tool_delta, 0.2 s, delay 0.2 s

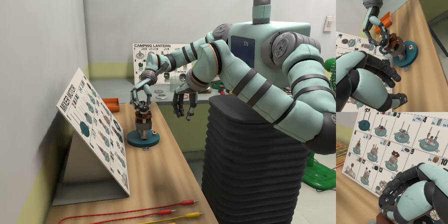R -73 305 830, 30 76 -58, -89 0 -45, 13, tips 8 27 103, 20 51 104, 5 56 104. L 56 264 659, 0 100 0, 65 0 -76, 20, tips 13 -23 104, 21 -56 106, 6 -56 106. Base. Camera 452, 1 36 93, 100 -4 0

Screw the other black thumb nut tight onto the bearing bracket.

R500502503459501547487t509527488i498489495m499487494 L499500501500500500501t500500500m500500500 B500500500
